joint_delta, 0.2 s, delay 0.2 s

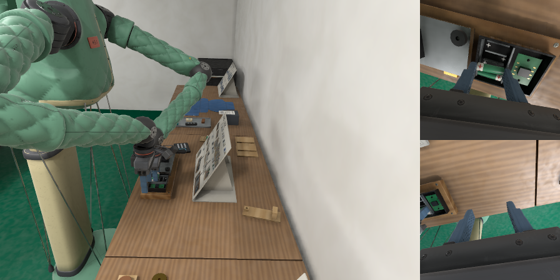R joints 56 79 -99 138 -128 69 -113, 398 -361 182, 0 0 -100, 0 -100 0, 60. L joints 66 8 -120 112 -121 82 -65, 384 -109 62, -1 20 -98, 0 -98 -20, 49. Torso joints 933. Base. Camera 603 -1183 745, 1 91 -42, 100 0 3

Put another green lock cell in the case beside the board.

L497497499495498498499490 B500500500
